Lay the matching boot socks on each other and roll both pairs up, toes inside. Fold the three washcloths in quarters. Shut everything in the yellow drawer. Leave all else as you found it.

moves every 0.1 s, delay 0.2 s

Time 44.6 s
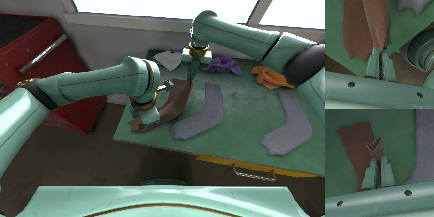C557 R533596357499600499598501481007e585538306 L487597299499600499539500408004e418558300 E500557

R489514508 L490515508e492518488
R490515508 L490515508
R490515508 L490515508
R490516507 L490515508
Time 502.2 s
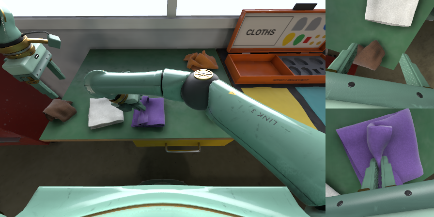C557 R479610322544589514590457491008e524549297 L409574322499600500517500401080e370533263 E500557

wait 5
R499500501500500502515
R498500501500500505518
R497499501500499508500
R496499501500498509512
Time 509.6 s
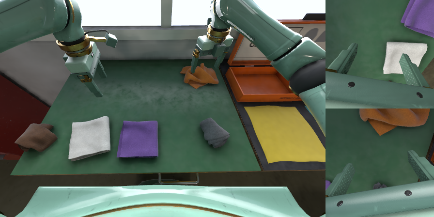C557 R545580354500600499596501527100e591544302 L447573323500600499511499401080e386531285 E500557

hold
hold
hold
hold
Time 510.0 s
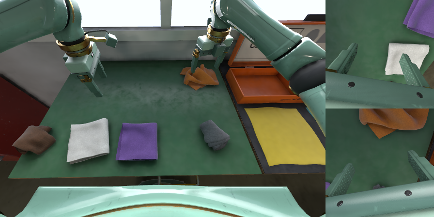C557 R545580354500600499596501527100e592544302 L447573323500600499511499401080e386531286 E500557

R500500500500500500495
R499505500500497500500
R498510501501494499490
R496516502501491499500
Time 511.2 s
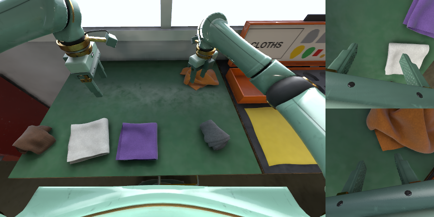C557 R541597357504600502582496556054e585557301 L447573323500600499511499401080e386531286 E500557

R499523503501494499500
R500522502
R502520502501499500492
R506517505
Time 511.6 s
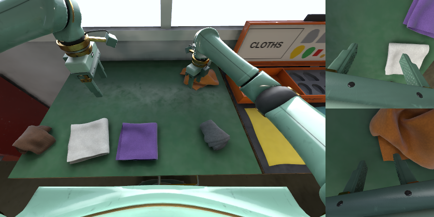C557 R540607358505600503575494566050e581564300 L447573323500600499511499401080e386531286 E500557

R508513507
R507509506
R506506504
hold
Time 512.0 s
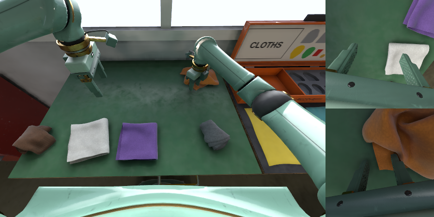C557 R543614361505600503574494566042e580567298 L447573323500600499511499401080e386531286 E500557

R502501500500500500503
R500501500500500500503
R500501500500500500495
R500500499
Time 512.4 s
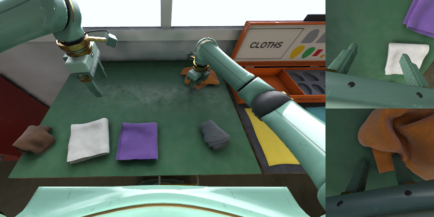C557 R544615362505600504574494567045e580567298 L447573323500600499511499401080e386531286 E500557

hold
hold
hold
R500500500500500500496
R500501500
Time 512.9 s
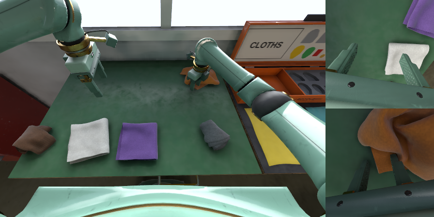C557 R544615362505600504574494567040e580567298 L447573323500600499511499401080e386531286 E500557

R501502501501501499493
R501502502502501498500
R502501502502500497492
R503502502502500497500
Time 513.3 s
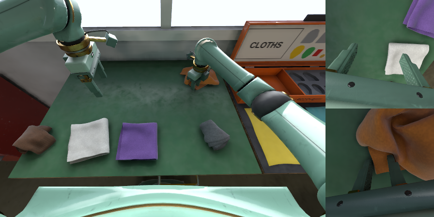C557 R544615362506600505575492566029e580567298 L447573323500600500511500401080e386531286 E500557

R503502503503500497493
R503502503503500497500
R503502502503500497497
R504502502502500497500
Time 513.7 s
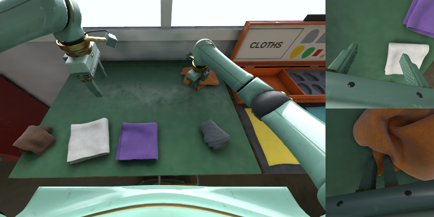C557 R545615363511599509574486566014e580567299 L447573323500600500511500401080e386531286 E500557

R503502502502500498500
hold
hold
R502502501500500499494
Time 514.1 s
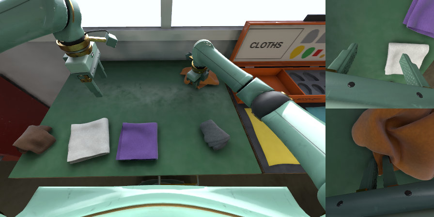C557 R546615364514598512574482565012e580567299 L447573323500600500511500401080e387531286 E500557

R502502501500500499494
hold
hold
hold
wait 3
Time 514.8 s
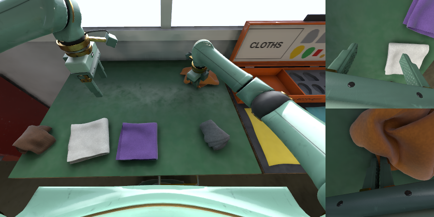C557 R546615364515598512573481565004e580567298 L447573323500600500511500401080e386531286 E500557

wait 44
R499493497
R498486494
R496477492
R494470489499499501500
R493466488497496503500
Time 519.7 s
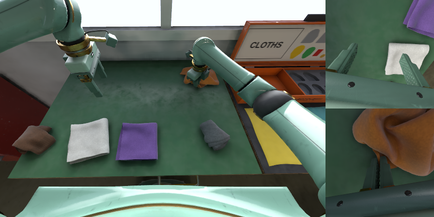C557 R546612363514598512573481565004e581566298 L447573323500600499511499401080e386531286 E500557

R492465487496493504500
R491465488495492504500
R490465488494491505500
R489465488494491505500
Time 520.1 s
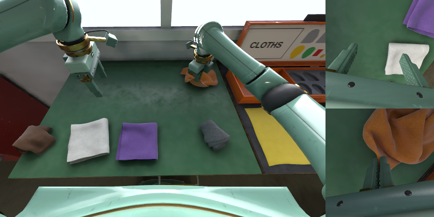C557 R543598358510599509569487571004e584561300 L447573323500600499511499401080e386531286 E500557

R490466487494491505500
R490467485495491504500
R490468484496491503500e508471504
R490469482498490502500
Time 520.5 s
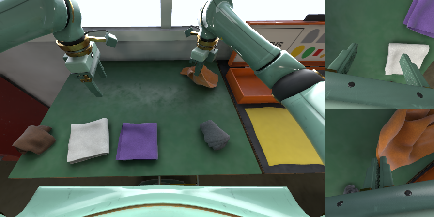C557 R538584353502600502560497580004e586552303 L447573323500600499511499401080e386531286 E500557

R491470481500490501500
R490471480501489500500e507472500
R489472480501489500500
R489472480501490500500
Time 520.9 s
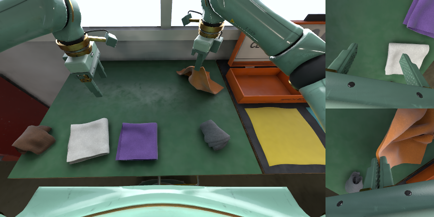C557 R534571345500600501548499587004e589541304 L447573323500600499511499401080e386531286 E500557

R490472479501490500500e503471499
R490471479501489499500
R491471480501489499500
R490472479501490500500
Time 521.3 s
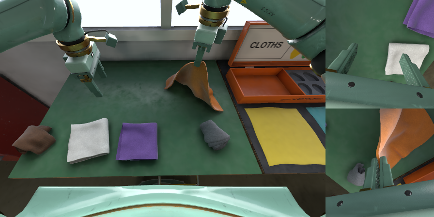C557 R530560337500600504535496594004e591530303 L447573323500600499511499401080e386531286 E500557

R491473480501490500500e499472496
R493477484501492500500e500474495
R495483489501494500500e499484497
R497491494
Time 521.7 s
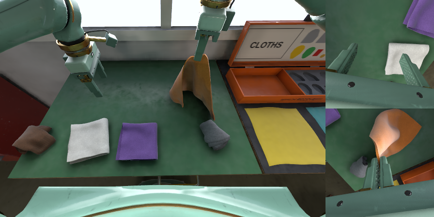C557 R526549329501600506520494598004e591518302 L447573323500600499511499401080e386531286 E500557

hold
hold
hold
hold
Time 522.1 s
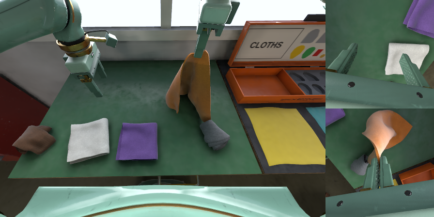C557 R525546327500600506517494598004e591514302 L447573323500600499511499401080e386531286 E500557

hold
hold
hold
hold
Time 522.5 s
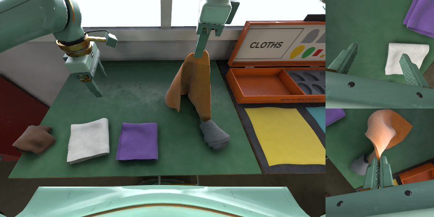C557 R525546327500600506517494598004e591514302 L447573323500600499511499401080e386531286 E500557

hold
hold
hold
hold
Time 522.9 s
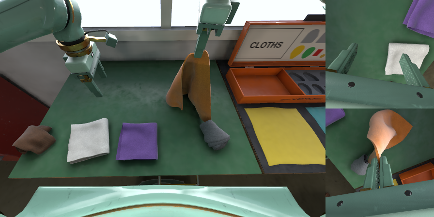C557 R525546327500600506517494598004e591514302 L447573323500600499511499401080e386531286 E500557

hold
hold
hold
hold
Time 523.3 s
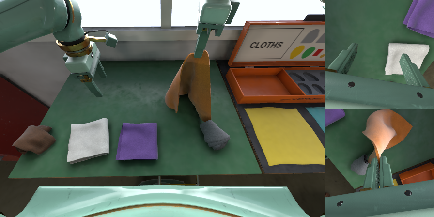C557 R525546327500600506517494598004e591514302 L447573323500600499511499401080e386531286 E500557

hold
hold
hold
hold
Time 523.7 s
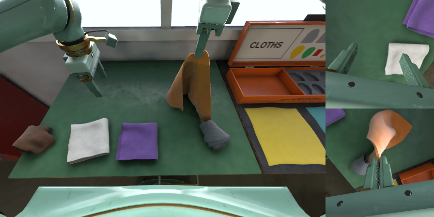C557 R525546327500600506517494598004e591514302 L447573323500600499511499401080e386531286 E500557

hold
hold
hold
hold
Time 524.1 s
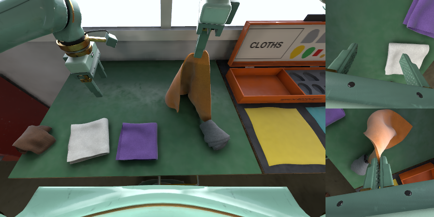C557 R525546327500600506517494598004e591514302 L447573323500600499511499401080e386531286 E500557

hold
hold
hold
hold
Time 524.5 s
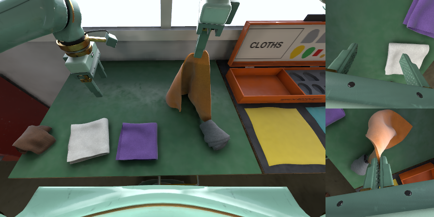C557 R525546327500600506517494598004e591514302 L447573323500600499511499401080e386531286 E500557

hold
hold
hold
hold
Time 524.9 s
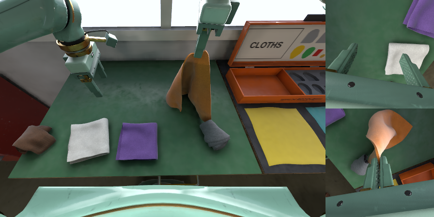C557 R525546327500600506517494598004e591514302 L447573323500600499511499401080e386531286 E500557

hold
hold
hold
hold
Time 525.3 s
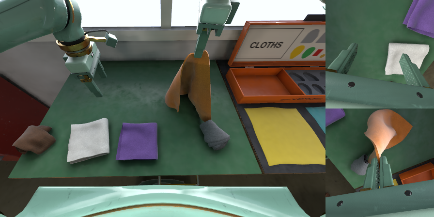C557 R525546327500600506517494598004e591514302 L447573323500600499511499401080e386531286 E500557

hold
hold
hold
hold
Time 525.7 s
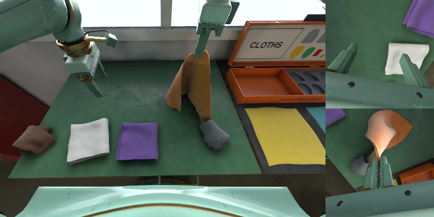C557 R525546327500600506517494598004e591514302 L447573323500600499511499401080e386531286 E500557

hold
hold
hold
hold
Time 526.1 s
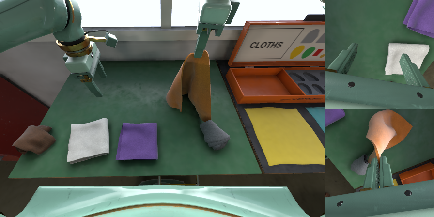C557 R525546327500600506517494598004e591514302 L447573323500600499511499401080e386531286 E500557

hold
hold
hold
hold
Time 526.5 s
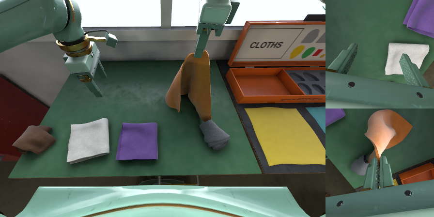C557 R525546327500600506517494598004e591514302 L447573323500600499511499401080e386531286 E500557

hold
hold
hold
hold
hold
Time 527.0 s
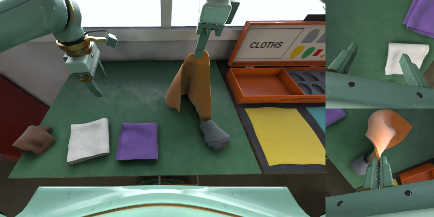C557 R525546327500600506517494598004e591514302 L447573323500600499511499401080e386531286 E500557

hold
hold
hold
hold
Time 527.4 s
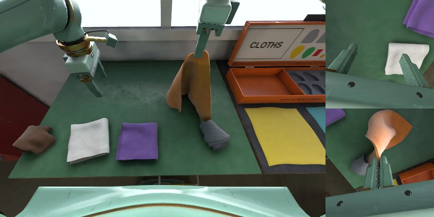C557 R525546327500600506517494598004e591514302 L447573323500600499511499401080e386531286 E500557

hold
R500496500501502500500 L503501500501499498500
R499492501502505501500 L506502500502497496500
R498489502503508501500 L509503500503496494500
R497487503504510501500 L511503500504495492503
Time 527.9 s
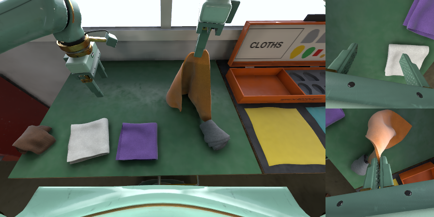C557 R525545327500600507519493598004e591514302 L448574323502600500512500401080e386531286 E500557

R497487503505510501500 L512503500504495492500
R498487503505511501500 L513504500504495492500
R498489504504511502500 L513504500504494491495
R497491504503511502500 L512503500504494491494
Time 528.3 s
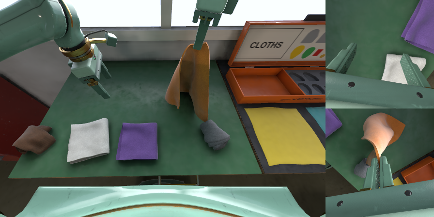C557 R524540329500599513532488594004e590509301 L453575324512599506519504402083e385535285 E500557

R497494503502511502500 L512503501504495491500
R497495502502511503500 L513503501504495491500
R497496502502511503500 L513503500504495492500
R497497503502511503500 L513502500504495492500
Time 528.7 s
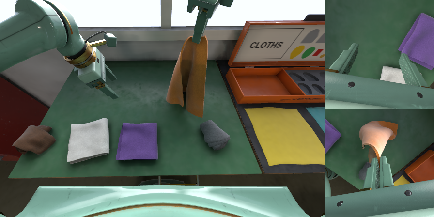C557 R523537330500599517548485587004e589505300 L458577324524596513527506404077e384539283 E500557

R497498503502512503500 L513502500504494491500
R497499502502512503500 L513502500504494491503
R497498502501511503500 L512503501504495492500
R496498502501511503500e497499501 L512502501504495492494
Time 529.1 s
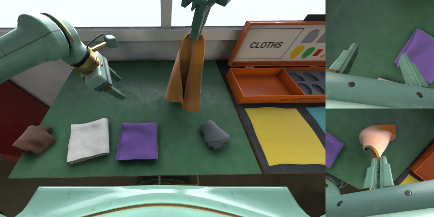C557 R522536332498598520563486577004e589503299 L464578324534592521536508407077e383543281 E500557

R496498503502511503500 L512502501504495491500
R497498503502511503500 L511503500504495491500
R498498502502511503500 L511503501504494491500
R498497503502511503500 L512502501504494492500
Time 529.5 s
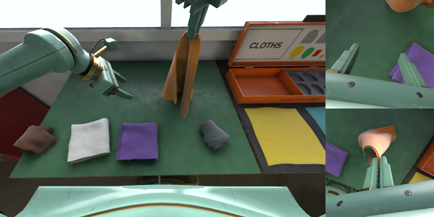C557 R520536333498598522575487565004e587503299 L469580325542586529544508411074e382548279 E500557

R497497503501512503500 L513502500504495492500
R497497502501512503500 L512502500504495491500
R497498502502511503500 L512502501504495491503
R497497502502511503500 L511502501504495492500
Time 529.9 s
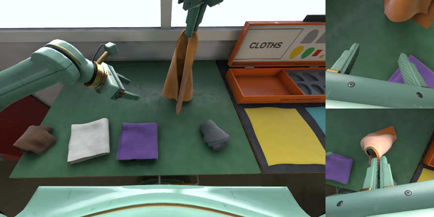C557 R519535335497597524585489551004e587501299 L474581326550579537552507415074e382552277 E500557

R497497503501511503500 L511502500504494492495
R497498503501511503500 L511502500504494491500
R497498502502511503500 L511502500504495491500
R498497502502511503500 L511502501504495492500
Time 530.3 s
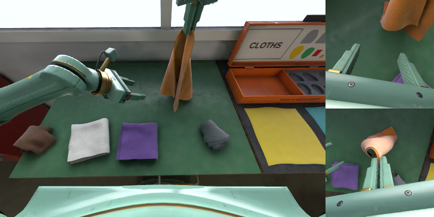C557 R517534336497596526593492537004e585498298 L479582327555570546560505420071e382558275 E500557

R498498502502511503500 L512502501504494492500
R498498502501511502500 L512502500504494492500
R498498501501509502500 L509501500503496493503
R498498501501506502500 L506501501503497495500
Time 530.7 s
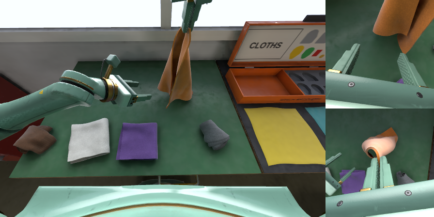C557 R516534337498596529598495521004e584496297 L484583327559560554566502425071e384565273 E500557

R499499500501503501500 L503501501502498498496
L501500500
R500500499
hold
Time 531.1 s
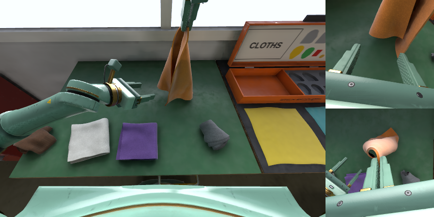C557 R516533338499595530599497513004e583495297 L486584328560555558569500428071e386569271 E500557

hold
hold
hold
hold
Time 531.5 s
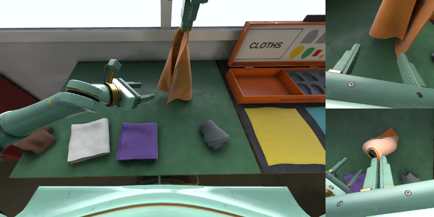C557 R516534338499595530599497513004e583495297 L486584328560555558569501428070e386569271 E500557

hold
hold
hold
hold
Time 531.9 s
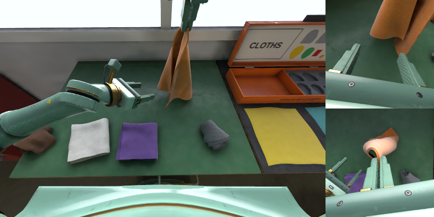C557 R516534338499595530599497513004e583495297 L486584328560555558569501428070e386569271 E500557

hold
R500496501 L500497500500500500503
R500493502501501500500 L500494502
R500490503502501500500 L499491504499501500496
R500487503502501500500 L498490504499501500494
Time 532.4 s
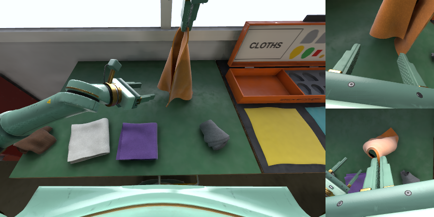C557 R516533338499595530599497513004e583495297 L486584328560555558569500428073e386569271 E500557

R500486504502501500500 L498489504
R500486504503501500500e497498499 L498489505500500501500
R500486504503501500500 L498489505
R501486504503501500500 L498490505499500501500
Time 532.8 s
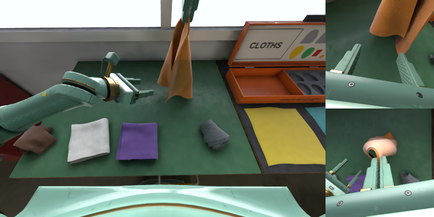C557 R516528340499595533599497512004e582492296 L485580330561556557569500427067e386566273 E500557

R500485504 L498489504
R500486503502501501500 L498489504499500500497
R500487504503501501500 L497489505
R501488504503501500500 L497490505500500501500
